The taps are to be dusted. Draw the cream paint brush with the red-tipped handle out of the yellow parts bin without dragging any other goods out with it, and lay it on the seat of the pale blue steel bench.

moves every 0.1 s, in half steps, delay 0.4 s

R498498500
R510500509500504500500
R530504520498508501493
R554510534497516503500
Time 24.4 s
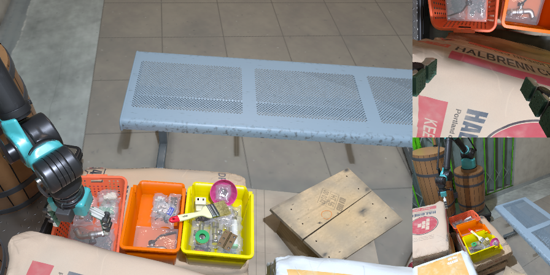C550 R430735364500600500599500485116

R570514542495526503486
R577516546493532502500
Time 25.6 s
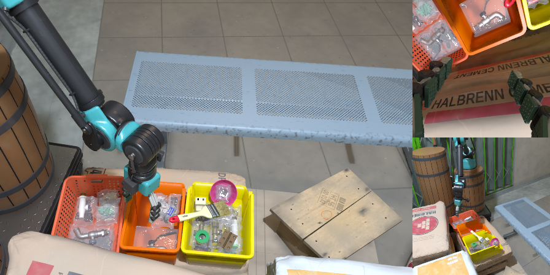C550 R467745386489599492572503431082

R566550541496526501500
R548552530498516501500
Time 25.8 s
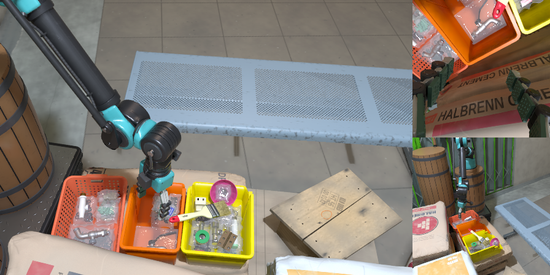C550 R475748390485599492561503421080

R525548516500506500500
R508532508
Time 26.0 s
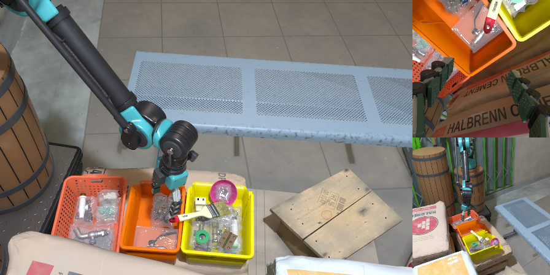C550 R483753395482598491551501414080

hold
hold
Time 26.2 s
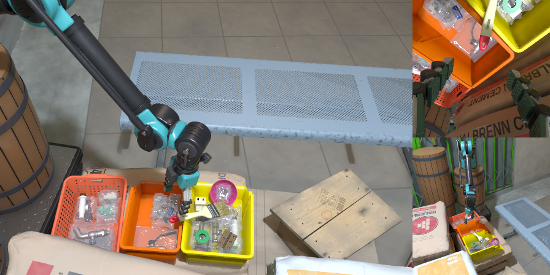C550 R488759399481598491545501411080

hold
hold
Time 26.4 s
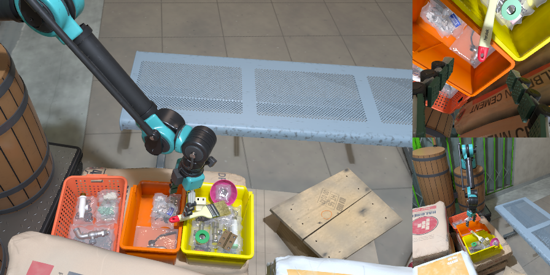C550 R490763400481598491544501410080

hold
R499496498
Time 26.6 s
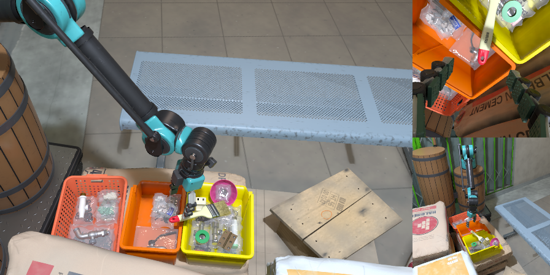C550 R490764400481598491544501410080

R499494498
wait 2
R500502500500500500495
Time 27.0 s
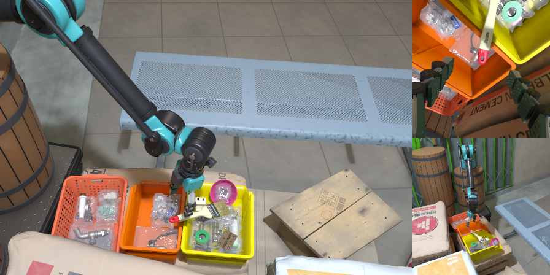C550 R490764400481598491545501410080

R502518500500500498500
R504538501501500496481
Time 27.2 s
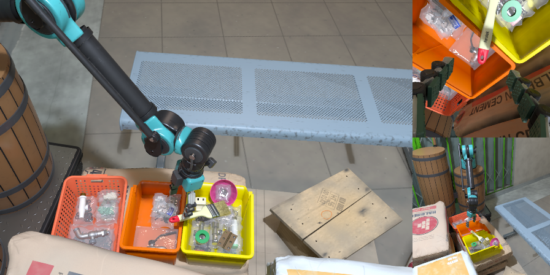C550 R490763400481598492544501410080

R504558501501498494500
R502566499501498494484
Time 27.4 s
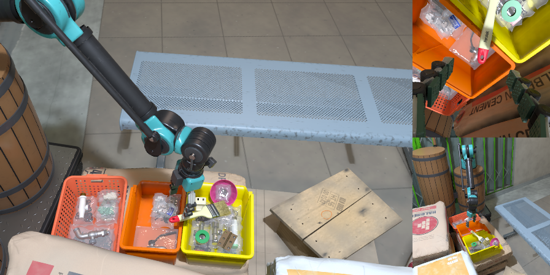C550 R490763400481598492545501410080

R499562498
R496552499500500498500
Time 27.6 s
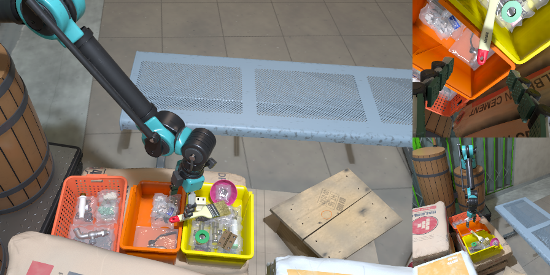C550 R490766400482598492545501410077

R496536499
R496522499500500498460
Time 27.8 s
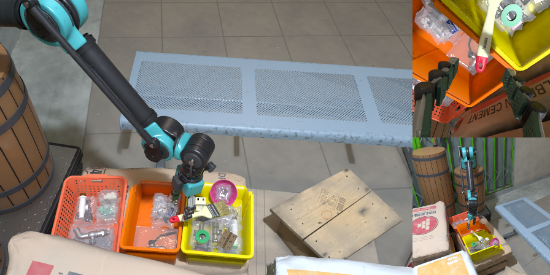C550 R491773400484598492545500411057

R498508500500500500460
R498498500500500500460
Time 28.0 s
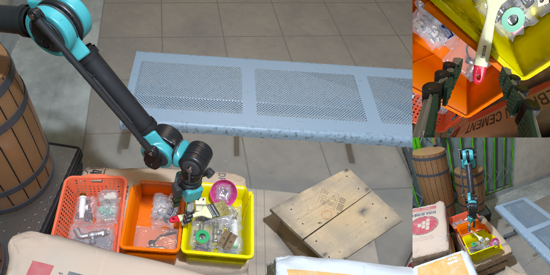C550 R490779399485599492545500411056

R500494500500500500460
hold
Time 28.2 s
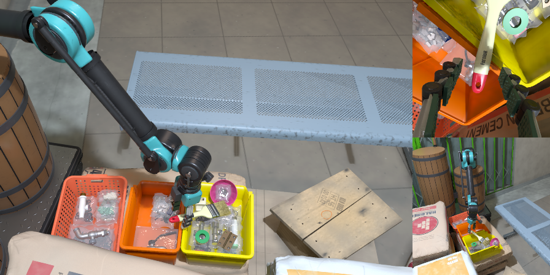C550 R490784399485599492545500411055

hold
R498496500
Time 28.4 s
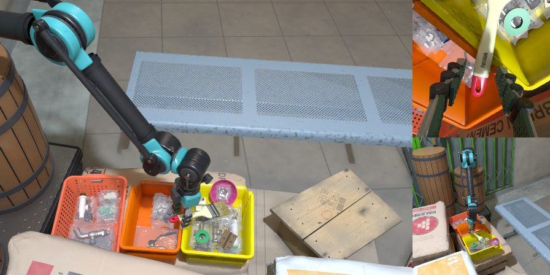C550 R490785399485599492545500411033

hold
hold
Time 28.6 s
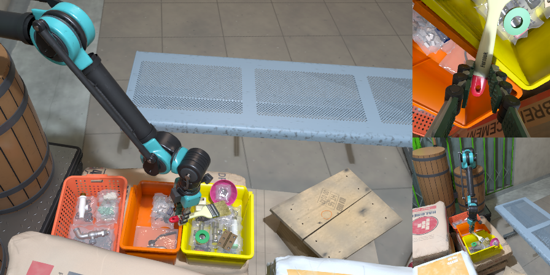C550 R490784399485599492545500411021

hold
hold
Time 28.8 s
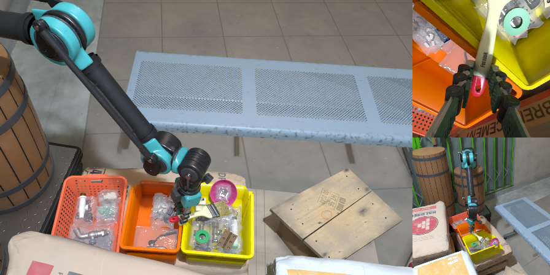C550 R490784399485599492545500411021

R500480500
R500462500501500496500
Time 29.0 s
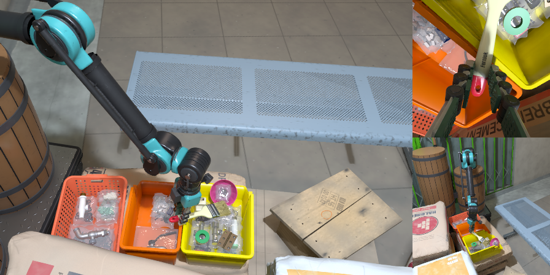C550 R490784399485599492545500411020

R499442504505500489500
R500428508509500482500
R501418515514500475500
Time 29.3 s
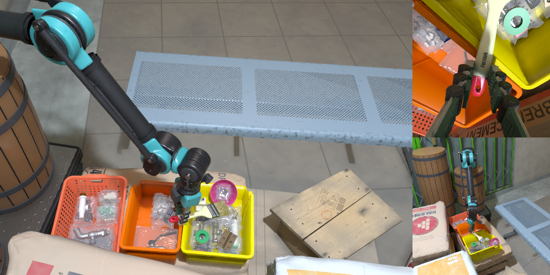C550 R490784399485599492545500411020

R503418521517500471500
R504426536516500469500
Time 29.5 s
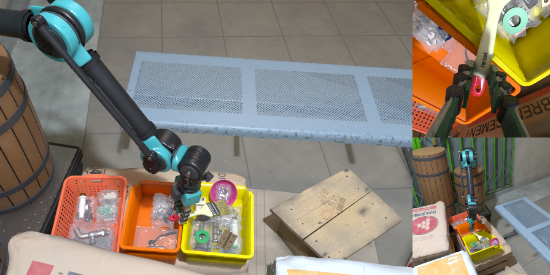C550 R490779399487599493545499411020

R504434550515500471500
R503452556511500480500
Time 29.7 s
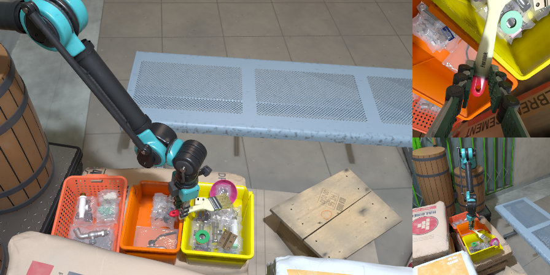C550 R490771401495600496545499411020

R502470550507500487500
R501486531
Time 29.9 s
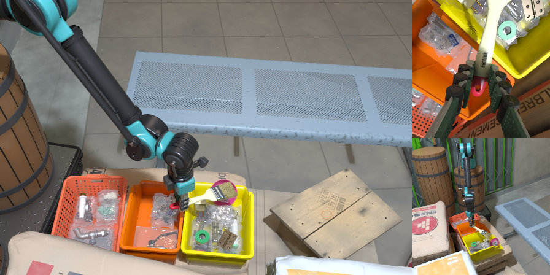C550 R491763403506600503545500411020

hold
hold
